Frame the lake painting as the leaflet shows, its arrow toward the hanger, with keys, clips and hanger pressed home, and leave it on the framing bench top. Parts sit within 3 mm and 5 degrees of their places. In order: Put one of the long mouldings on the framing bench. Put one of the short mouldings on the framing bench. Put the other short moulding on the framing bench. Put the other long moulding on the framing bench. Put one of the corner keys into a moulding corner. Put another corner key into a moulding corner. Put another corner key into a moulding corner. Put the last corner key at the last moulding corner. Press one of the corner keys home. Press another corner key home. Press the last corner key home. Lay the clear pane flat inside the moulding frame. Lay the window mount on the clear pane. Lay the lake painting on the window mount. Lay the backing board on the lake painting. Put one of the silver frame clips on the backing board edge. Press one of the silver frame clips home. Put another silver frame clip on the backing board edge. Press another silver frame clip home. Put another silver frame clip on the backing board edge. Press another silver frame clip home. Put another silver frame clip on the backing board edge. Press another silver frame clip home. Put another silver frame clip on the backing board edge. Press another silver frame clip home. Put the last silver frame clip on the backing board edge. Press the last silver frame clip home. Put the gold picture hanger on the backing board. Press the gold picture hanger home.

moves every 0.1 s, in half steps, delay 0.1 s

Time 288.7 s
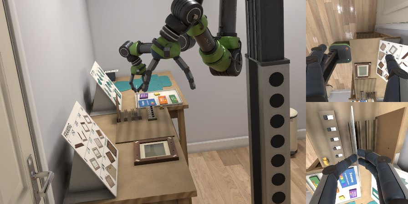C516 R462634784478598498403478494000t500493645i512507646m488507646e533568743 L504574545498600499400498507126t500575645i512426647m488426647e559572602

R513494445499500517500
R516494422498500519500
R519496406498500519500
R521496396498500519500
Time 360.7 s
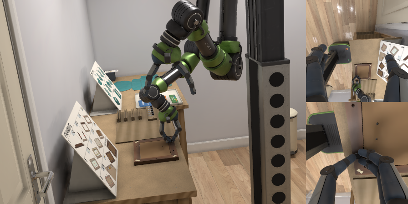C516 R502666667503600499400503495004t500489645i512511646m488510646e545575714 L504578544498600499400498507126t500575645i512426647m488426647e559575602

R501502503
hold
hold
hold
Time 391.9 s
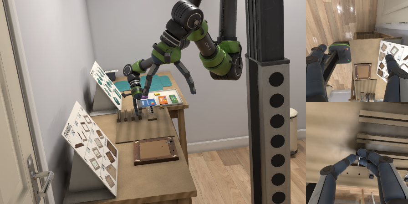C516 R463664766501600498475503597005t500489645i512511647m488511646e525567748 L504578545498600499400498507126t500575645i512426647m488426647e559575602

R502500501t500496500i500504500m500504500
Rt500495500i500506500m500506500
Ri500506500m500506500
Ri500504500
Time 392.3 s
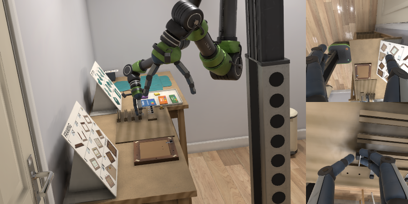C516 R463664766501600497475503597013t500485645i512514647m488515646e525567748 L504578545498600499400498507126t500575645i512426647m488426647e559575602

Ri500501500m500501500
Ri500499500
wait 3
R502496501
R502492501
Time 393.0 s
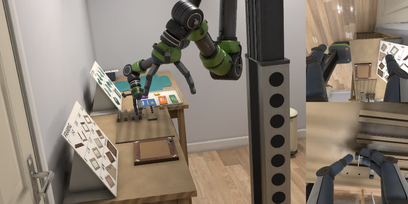C516 R463664766501600497475503597018t500482645i512517647m488518646e525567748 L504577545498600499400498507126t500575645i512426647m488426647e559575602

R503488499
R503484499
R503480499
R502480501
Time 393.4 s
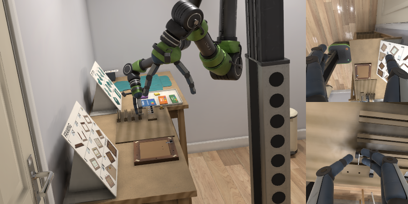C516 R463662766501600497475503597018t500482645i512517647m488518646e526568747 L504577545498600499400498507126t500575645i512426647m488426647e559575602

R502482501
R502488501
hold
hold
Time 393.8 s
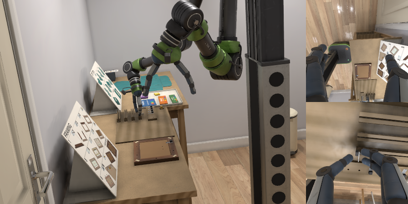C516 R463659766501600497475503597018t500482645i512517647m488518646e527568747 L504578545498600499400498507126t500575645i512426647m488426647e559575602

hold
R502492501501494498500t500501500i500498500m500497500
R501488498504484495500t500502499i500498499m500499500
R501488498508474492500t500501500i500498500m500498500
R502492496511464490500t500501500
R502494496512460488500t500504499i500497499m500497499
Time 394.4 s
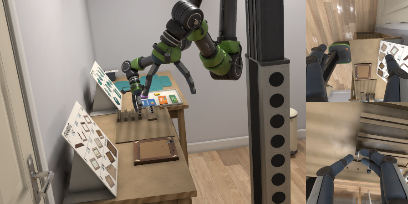C516 R463658766503600499469501595015t500484645i512515646m488516646e526568746 L504577545498600499400498507126t500575645i512426647m488426647e559575602

R500496496512458488500t500501500i500499500m500500501
R500496496512456488500t500503499i500497499m500498499
R502498496512456488500t500498501i500501501m500500501
R502496496512456488500
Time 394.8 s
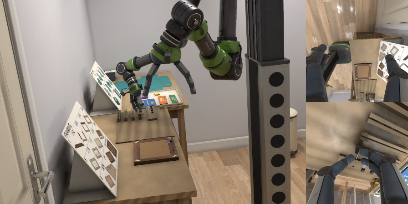C516 R462658765509599507447498585011t500486644i512513646m488515646e521566745 L504578545498600499400498507126t500575645i512426647m488426647e559575602

R502498494513458486500
R502498494513458486500i500501500
R502498494513458486500
R504498495510456487500
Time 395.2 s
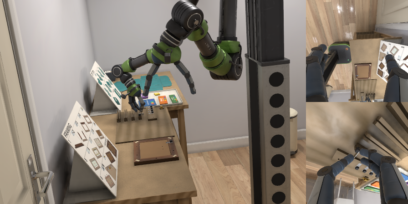C516 R462657765513598517428498569013t500484645i512514647m488515647e516564743 L504577545498600498400498507126t500575645i512426647m488426647e559575602

R502498496512456488500
R502498496512456488500
R503498497512456488500
R504498495512458488500
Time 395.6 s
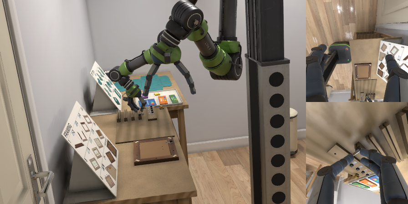C516 R462657764515595527413500549013t500484645i512515646m488515647e513562740 L504578545498600499400498507126t500575645i512426647m488426647e559575602

R504498495512458488500
R504498495512458488500
R504498495512456488500
R504498495512456488500
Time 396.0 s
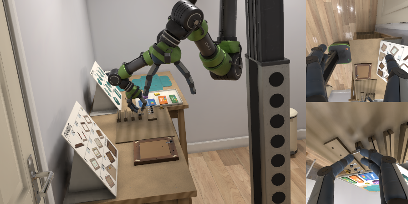C516 R463657763514592536404504527013t500484645i512515646m488515647e512562736 L504578545498600499400498507126t500575645i512426647m488426647e559575602

R503498497512456488500
R503498497512456488500
R503498497512456488500
R503498497514458488500
